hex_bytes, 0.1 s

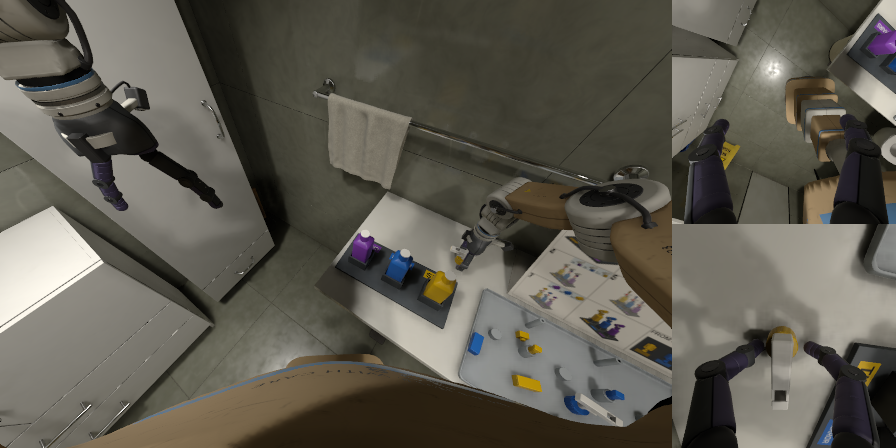R 418 669 364, -1 100 0, -43 -1 -90, 46, tips 0 -32 146, 0 31 147. L -268 260 242, 0 100 0, 100 0 3, 126, tips 0 75 146, 0 -74 147. Base. Camera 686, 0 79 61, 100 0 0

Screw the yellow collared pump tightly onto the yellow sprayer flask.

800800800800800800A22800800800800800800800800800800800800000800800800800800800800800800
